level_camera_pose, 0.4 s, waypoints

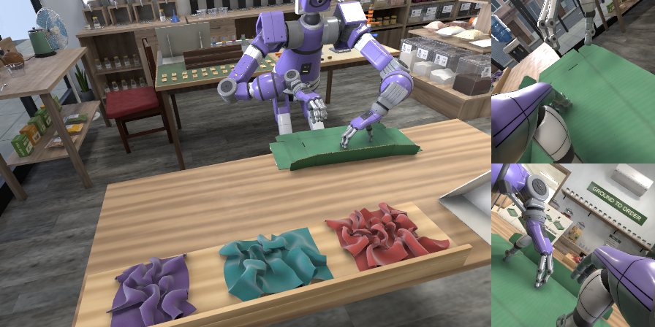R 257 566 1109, 20 85 -49, 31 -53 -79, 63, tips 15 8 124, 21 86 125, 4 86 125, -12 86 122. L 401 643 1040, -2 100 -1, 99 2 16, 96, tips 16 9 123, 21 -106 124, 4 -106 125, -13 -107 122. Base. Camera 658, -4 57 82, 100 7 0
R564641527520585451531447421063t500500500i500500500m500500500r500500500 L600661510498600499599502516096t500500500i500500500m500500500r500500500 B500500500

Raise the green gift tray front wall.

R564650544531572437532430436052t500507500i500493500m500495500r500495500 L601663510502600500599498517085t499500500m498509503
